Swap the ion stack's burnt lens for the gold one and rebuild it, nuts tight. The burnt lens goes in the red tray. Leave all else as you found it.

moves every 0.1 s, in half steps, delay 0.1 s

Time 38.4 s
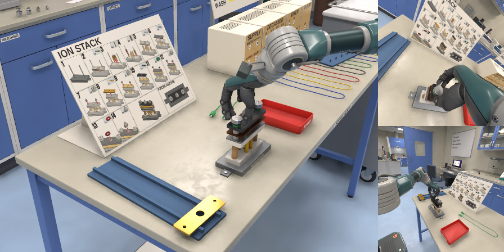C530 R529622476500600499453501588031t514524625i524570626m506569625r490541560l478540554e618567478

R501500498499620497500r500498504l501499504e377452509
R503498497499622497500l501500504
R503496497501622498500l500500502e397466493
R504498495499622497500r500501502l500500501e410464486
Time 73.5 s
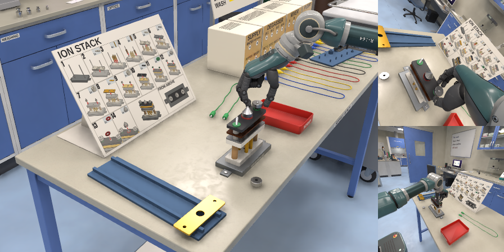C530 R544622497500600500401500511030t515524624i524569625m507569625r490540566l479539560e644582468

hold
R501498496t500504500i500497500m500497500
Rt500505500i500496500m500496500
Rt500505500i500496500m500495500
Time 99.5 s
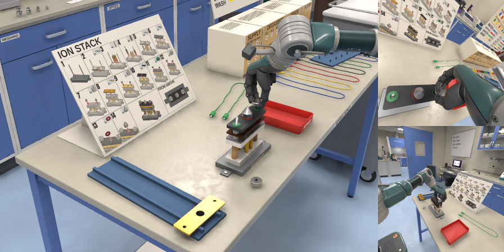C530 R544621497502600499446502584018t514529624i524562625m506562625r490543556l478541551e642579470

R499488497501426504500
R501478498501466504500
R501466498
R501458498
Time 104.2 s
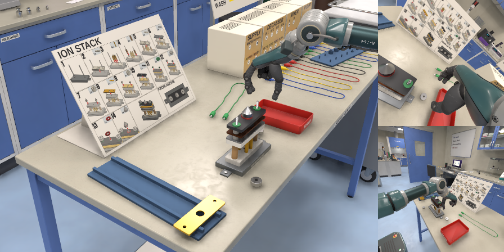C530 R551618515500600500419500559056t515511625i524582625m506582625r490540566l478540559e645579467

R465454423
R456478400
R453494395
R458506406
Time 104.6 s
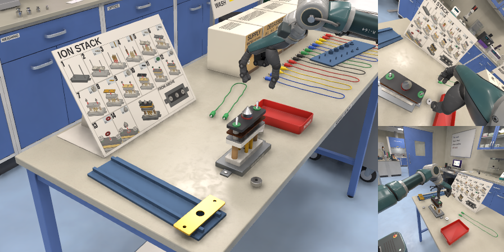C530 R543610498500600500419500559056t515511625i524582625m506582625r490540566l478540559e642577469

R470528433
R482548460
R492560480
R499562491
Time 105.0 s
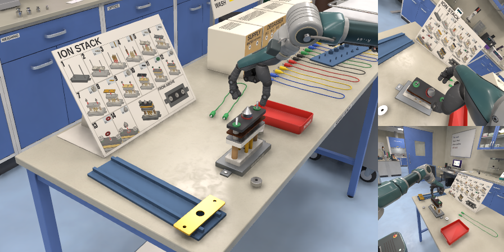C530 R537617486500600500419500559056t515511625i524582625m506582625r490540566l478540559e640576471

R501550496
R501534498e503506497
R501516498e503506497
Re503504497
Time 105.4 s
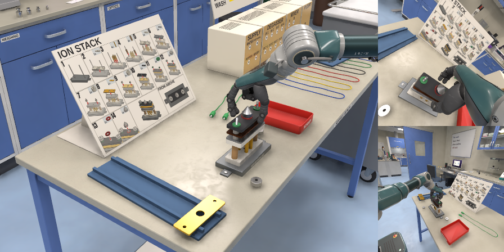C530 R537627486500600500419500559056t515511625i524582625m506582625r490540566l478540559e640577471

hold
hold
Rt500503500i499496500m500497500
Rt500505500i499495500m500495500
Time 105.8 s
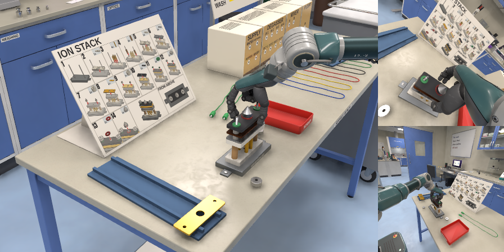C530 R537627486500600500419500559056t515511625i524582625m506582625r490540566l478540559e640577471

Rt500505500i500495500m500495500
Rt500504500i500495500m500495500
Rt500504500i500495500m500495500
Rt500504500i500500501m500495500
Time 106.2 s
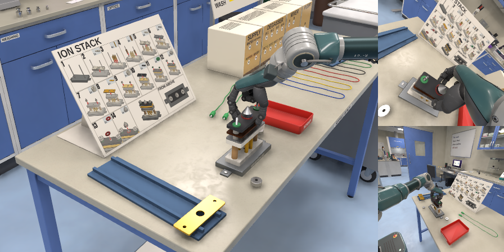C530 R537627486500600500419500559044t515517625i524575625m506576625r490540566l478540559e640577471

Rt500504500i500501500m499500500
R501498496t500504499i500497499m500498499
Rt501513498i499492499m500493498r500500498l501500498
Rt501520495i499488498m500488497r500500497
R501496496t501522495i499488498m500488497l501500497
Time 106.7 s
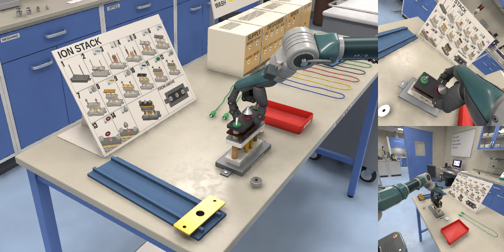C530 R537627486500600500419500559039t515520624i524574625m506574625r490540564l479540558e640577471

R501488496t502523494i499488497m500487496r500500497
R501476496r500500497l500500498
R501464496l500500498
R501456496i499488498r500500497l500501498
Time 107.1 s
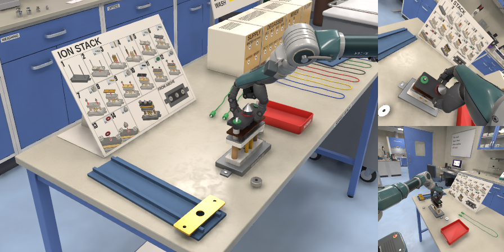C530 R537623486500600500419500559039t515520624i524574625m507574625r491540561l479540555e640577470

R501450496
R499450496r499501497l500501498
R493456489
R479466480
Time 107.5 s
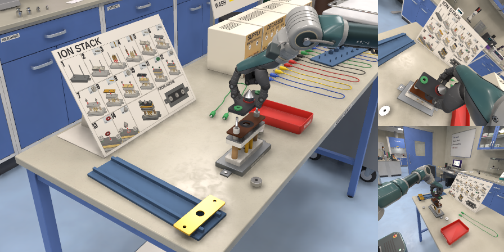C530 R536613485500600500419500559039t515520624i524574625m507574625r490541558l478541553e639576471

R461480466500502500500r500501499l500501498
R443492449
R424496432500502500500
R409498420500502500500r500501499e391458529
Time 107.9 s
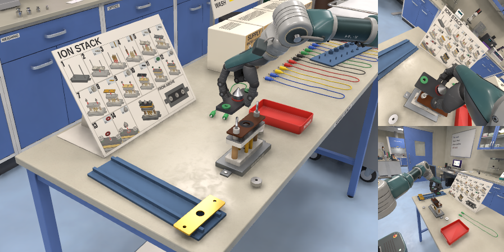C530 R525611476500600499420500560039t515520624i524574625m507574625r490542557l478542551e626571477

R402506414500504500500e378450522
R402514414e372458511
R407534418502504501500
R412552422
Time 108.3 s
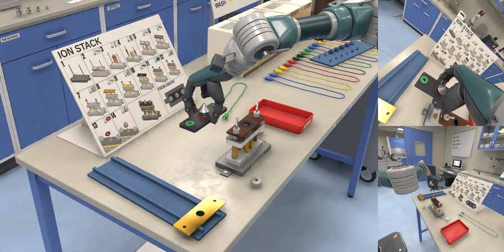C530 R503615459500600500421500562039t515520624i524574625m507574625r490542556l478542551e598562480

R420570431500504500500
R430580438
R445580450499502502500
R460572463499502502500
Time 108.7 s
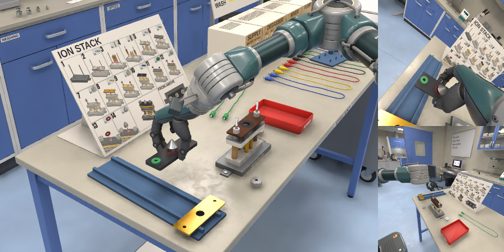C530 R488631446501600500423501563039t515520624i524574625m507574625r490542556l478542551e575566477

R478560478
R493546489
R499524496
R501506498
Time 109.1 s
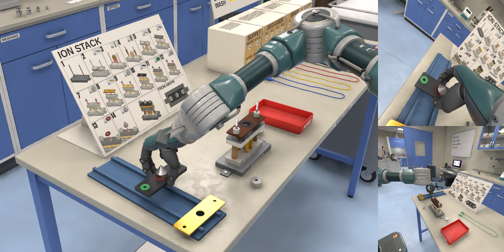C530 R485642443500600500423500564039t515520624i524574625m507574625r490542556l478542551e569571475

hold
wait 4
R501496498
hold
hold
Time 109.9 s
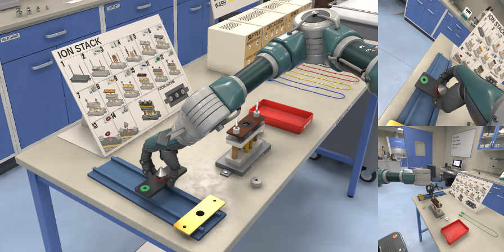C530 R485642443500600500423500564039t515520624i524574625m507574625r490542556l478542551e569571475

R501502498
R501518498
R501534496
R501536496
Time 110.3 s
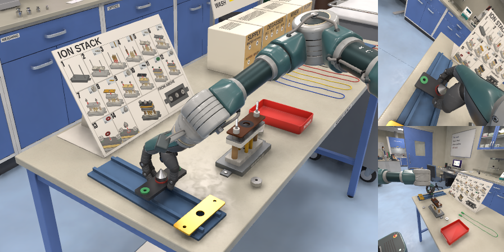C530 R485646443500600500423500564039t515520624i524574625m507574625r490542556l478542551e569573475

R501528498
R501518498
R501514496
hold
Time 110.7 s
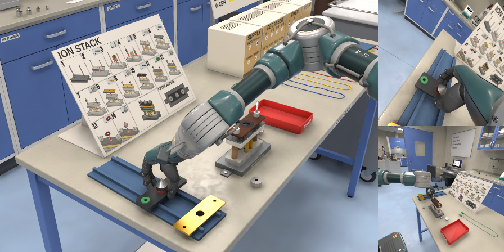C530 R485651443500600500423500564039t515520624i524574625m507574625r490542556l478542551e568575475

hold
R501498498
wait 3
R501500498
hold
hold
R501502496t502517496i499491498m499491497r500501500
Rt501506499i500497499m500497499r500501500
Rt500499500i500501500m500501500r500499500
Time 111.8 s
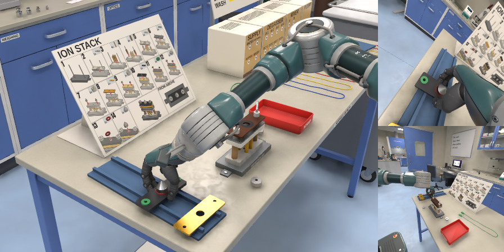C530 R485651443500600500423500564042t515518624i524575625m507575625r490542556l478542551e568576475

Rt500499500i500501500m500501500r500499500
Rt500499500i500502500m500502500
Rt500498500i500502500m500502500
R501498498t500495500i500504500m500504500r500500501l500499501
Rt500496500r500499502
Rt500498500r500499506l501498505
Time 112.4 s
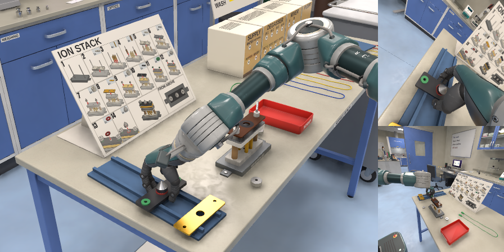C530 R485652443500600500423500564049t515515624i524578625m507578625r490542557l478541551e568576475

Rr500499505l501499504
Rl501499506
Rr500500502
R501494498r500500502l500499503
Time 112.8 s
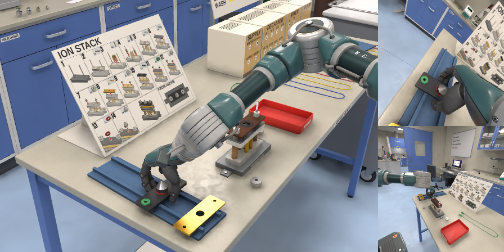C530 R485651443500600500423500564051t515514624i524579625m507580625r490541562l479539557e568576475

R503472499r500500502
R504448499r500500502l500500501e511470504
R515436507r500500502e525460508
R527434520e547468516
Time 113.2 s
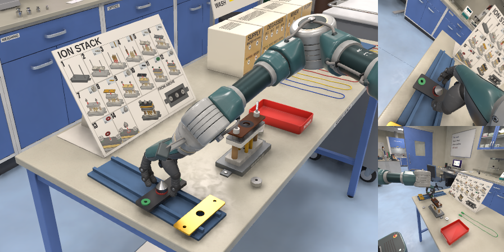C530 R485644444500600500423500564051t515514624i524579625m507580625r490541565l479539559e570570476

R551436543500498500500e581476523
R570436562
R583436573
R585434573
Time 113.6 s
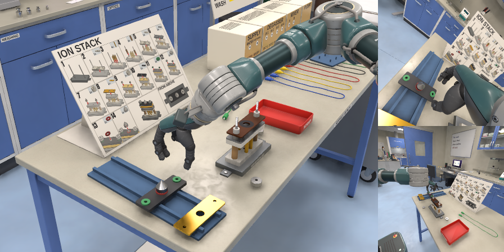C530 R497631454500600500422500563051t515514624i524579625m507580625r490541566l479539560e591566480

R584434571
R579438567503498499500
R562452553
R543464536
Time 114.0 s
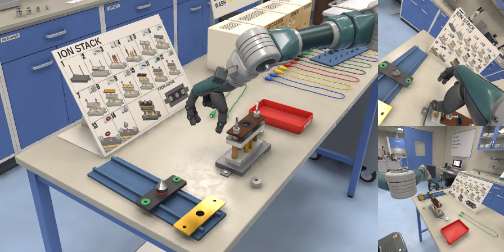C530 R514617470500600500422500563051t515514624i524579625m507580625r490541566l479539560e615568479

R521482518
R507492504500500500500
R501498498
hold
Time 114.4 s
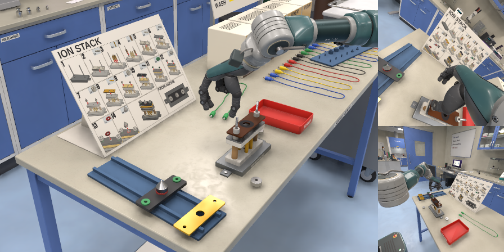C530 R518614473500600500422500562051t515514624i524579625m507580625r490541566l479539560e619569479

R504500499t500503500i499497500m499497500
R516500510t500509500i499492500m499492500
R531498525500498500500t500512500i500488500m500488500
R557496549500496500500t500511500i500489500m500489500
